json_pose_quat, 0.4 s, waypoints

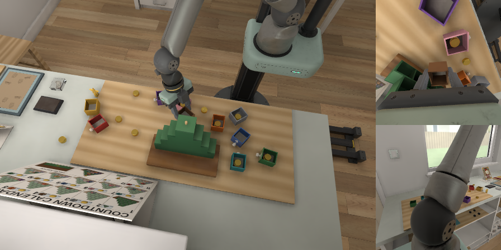R 437 -315 85, 18 25 -95, -81 58 0, 46. Base. Camera 859 -231 819, -45 -7 -89, -18 98 2
{"arm": {"position": [0.437, -0.315, 0.085], "rotation": [0.138, -0.453, 0.878, 0.069], "gripper": 0.046}, "base": [0.000, 0.000, 0.000]}

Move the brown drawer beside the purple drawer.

{"arm": {"position": [0.443, -0.354, 0.100], "rotation": [0.117, -0.655, 0.740, 0.104], "gripper": 0.042}}
